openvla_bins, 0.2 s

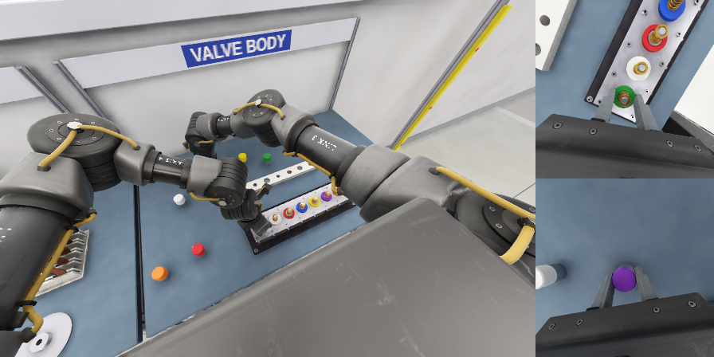R -271 -11 774, -26 50 83, 34 -75 56, 35. L -23 152 608, 21 44 87, 65 61 -46, 33. Base. Camera 650, 0 -60 -80

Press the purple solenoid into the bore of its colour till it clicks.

128 125 124 128 128 128 0 128 125 124 128 128 128 77 128 128 128
